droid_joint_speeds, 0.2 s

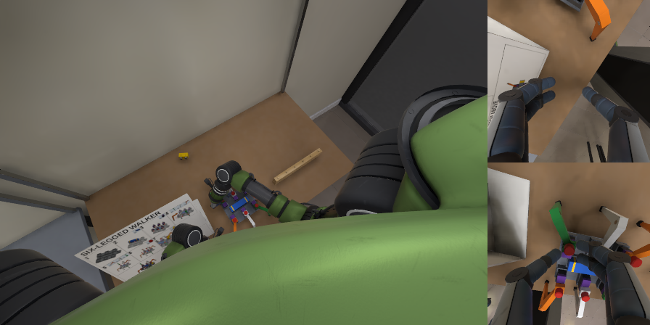R joints -35 -10 96 40 -84 89, 295 19 102, 1 1 -100, 53 -85 0, 22, tips 0 -20 145, 12 19 147, -12 19 147. L joints -43 -40 117 39 -86 73, 105 105 116, 0 1 -100, -81 -59 -1, 40, tips 0 29 146, 12 -28 147, -12 -28 147. Torso joints 845. Base. Camera 85 -17 1006, 36 -12 -92, -32 -95 0

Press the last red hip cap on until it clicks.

[0.04, 0.00, 0.08, 0.00, -0.08, 0.02, 0.90, 0.000, 0.025, 0.000, 0.000, -0.033, 0.000, 0.000, -0.023, 0.000, 0.00, 0.00, 0.00, 0.00, 0.00, 0.00, 0.68, 0.000, 0.000, 0.000, 0.000, 0.000, 0.000, 0.000, 0.000, 0.000, 0.000, 0.000, 0.000, 0.00]
